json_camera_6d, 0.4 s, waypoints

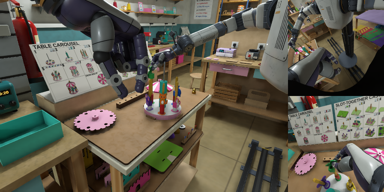R 47 -157 966, -55 82 -17, -61 -26 75, 0, tips 14 39 124, 16 53 125, 7 45 63, -10 42 56, -22 42 51. L -20 -14 254, 22 97 14, -75 26 -61, 6, tips 15 -32 124, 15 -62 125, 7 -43 74, -10 -40 66, -21 -39 59. Base. Camera 471, 0 -92 -39
{"right": {"position": [0.047, -0.157, 0.966], "rotation": [-0.568, -0.511, -0.645, -0.613, -0.260, 0.746], "gripper": 0.000, "thumb": [0.014, 0.039, 0.124], "index": [0.016, 0.053, 0.125], "middle": [0.007, 0.045, 0.063], "ring": [-0.010, 0.042, 0.056], "little": [-0.022, 0.042, 0.051]}, "left": {"position": [-0.020, -0.014, 0.254], "rotation": [0.624, -0.033, -0.780, -0.749, 0.257, -0.610], "gripper": 0.006, "thumb": [0.015, -0.032, 0.124], "index": [0.015, -0.062, 0.125], "middle": [0.007, -0.043, 0.074], "ring": [-0.010, -0.040, 0.066], "little": [-0.021, -0.039, 0.059]}, "base": [0.000, 0.000, 0.000]}

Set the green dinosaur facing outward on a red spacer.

{"right": {"position": [0.047, -0.147, 0.971], "rotation": [-0.568, -0.511, -0.645, -0.613, -0.261, 0.746], "gripper": 0.000, "thumb": [0.017, 0.053, 0.119], "index": [0.019, 0.039, 0.120], "middle": [0.007, 0.045, 0.063], "ring": [-0.011, 0.042, 0.056], "little": [-0.021, 0.041, 0.051]}, "left": {"position": [-0.020, -0.014, 0.254], "rotation": [0.624, -0.033, -0.780, -0.749, 0.257, -0.610], "gripper": 0.006, "thumb": [0.015, -0.031, 0.124], "index": [0.015, -0.062, 0.125], "middle": [0.006, -0.044, 0.074], "ring": [-0.010, -0.040, 0.066], "little": [-0.022, -0.039, 0.059]}, "base": [0.000, 0.000, 0.000]}
